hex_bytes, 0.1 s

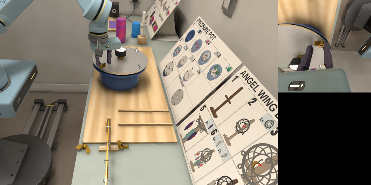R -116 407 710, 0 100 0, -93 0 -37, 32. Base. Camera 549, 5 60 79, 100 -8 0

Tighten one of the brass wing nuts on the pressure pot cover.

7FF7FC7C58008008008D9800800800
